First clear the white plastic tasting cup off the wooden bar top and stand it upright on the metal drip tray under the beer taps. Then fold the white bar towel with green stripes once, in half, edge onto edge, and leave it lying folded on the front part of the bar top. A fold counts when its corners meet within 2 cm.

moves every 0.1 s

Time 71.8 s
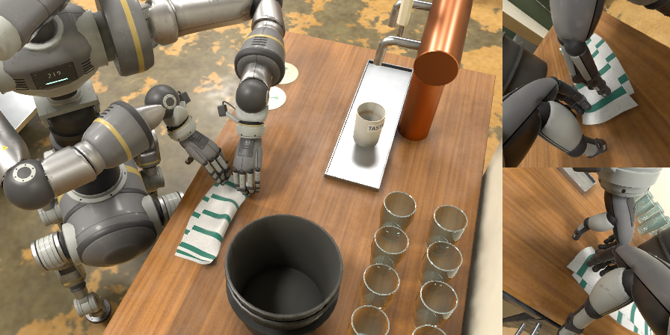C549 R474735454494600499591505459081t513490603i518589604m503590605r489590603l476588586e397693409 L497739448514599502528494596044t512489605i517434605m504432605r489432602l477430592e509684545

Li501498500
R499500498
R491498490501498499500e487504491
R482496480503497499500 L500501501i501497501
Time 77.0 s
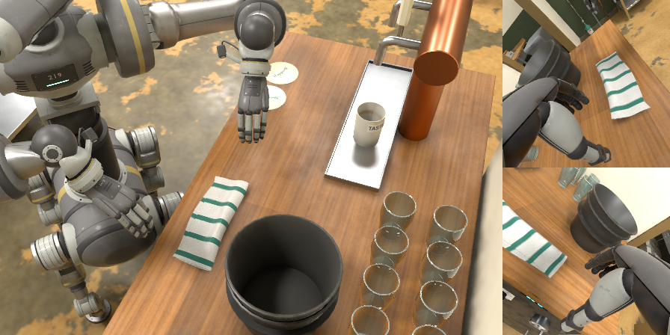C549 R441706399500600500593500463076t513497605i518585605m503586605r489585603l477582589e344678387 L499706460500600499512501599067t513500605i518421605m504421605r489421602l477421590e502694554

L508494507t500508500i500492500m500492500r501492500l499493497
R499498500 L503499503501500500500l500497499
Ll500499499
hold
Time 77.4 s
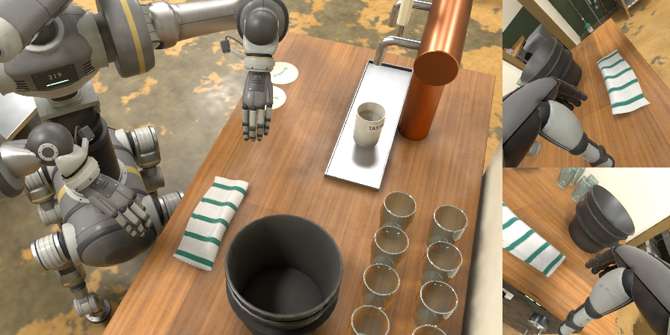C549 R440705399500600500593500464079t513494604i518585605m504585605r489585603l477582589e343677387 L500705461500600500512500599080t513507604i518414605m504415605r490414602l477417588e502695555

L499500500
hold
hold
hold
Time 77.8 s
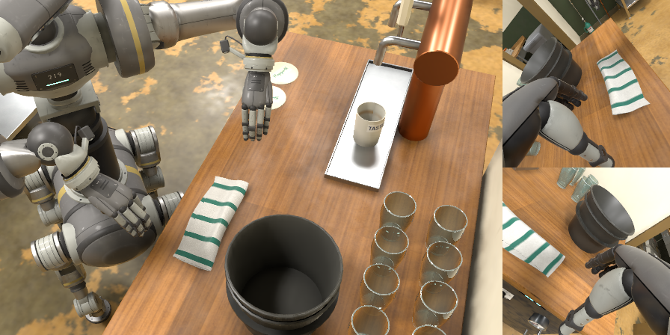C549 R440705399500600500593500464079t513494604i518585605m504585605r489585603l477582589e343677387 L500705461500600500512500599080t513507604i518414605m504415605r490414602l477418589e502695555

hold
hold
hold
hold
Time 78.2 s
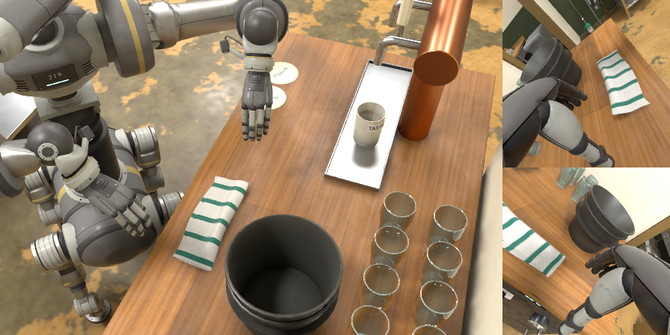C549 R440705399500600500593500464079t513494604i518585605m504585605r489585603l477582589e343677387 L500705461500600500512500599080t513507604i518414605m504415605r490414602l477418589e502695554

hold
hold
hold
